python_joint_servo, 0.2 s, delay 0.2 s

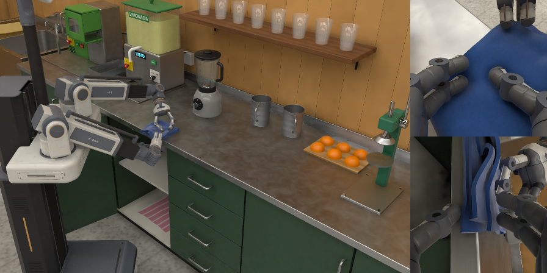R joints -25 56 79 97 -63 -113, 435 244 907, 3 99 -16, 18 16 97, 36, tips 0 -27 145, 12 26 147, -12 26 147. L joints 44 73 112 48 -101 -46, 473 329 928, 23 -79 -57, -97 -12 -22, 20, tips 0 19 146, 12 -18 146, -12 -18 147. Torso joints 715. Camera 628 -1809 2073, 2 87 -49, 100 -2 1
right.servo_j([-0.428, 0.982, 0.079, 1.688, -1.102, -1.976])
right.gripper.move(0.036)
right.move_thumb(0.000, -0.027, 0.145)
right.move_index(0.012, 0.026, 0.147)
right.move_middle(-0.012, 0.026, 0.147)
left.servo_j([0.763, 1.271, 0.112, 0.838, -1.770, -0.799])
left.gripper.move(0.020)
left.move_thumb(0.000, 0.019, 0.146)
left.move_index(0.012, -0.018, 0.146)
left.move_middle(-0.012, -0.018, 0.147)
torso.move(0.715)

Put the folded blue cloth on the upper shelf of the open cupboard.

right.servo_j([-0.446, 1.002, 0.082, 1.671, -1.075, -1.947])
left.servo_j([0.762, 1.270, 0.112, 0.837, -1.769, -0.799])
left.gripper.move(0.022)
left.move_thumb(0.000, 0.021, 0.145)
left.move_middle(-0.012, -0.019, 0.147)
